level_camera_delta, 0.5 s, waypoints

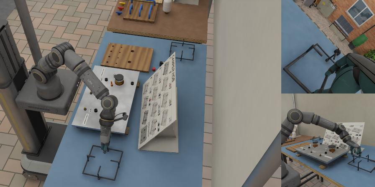R -120 1191 696, -2 99 -10, -21 -10 -97, 21, tips 13 15 104, 12 61 105, 5 37 55. Base. Camera 1229, 2 76 65, 100 -3 0

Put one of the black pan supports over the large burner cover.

R499469500500500500485t501518496i502482495m500501498
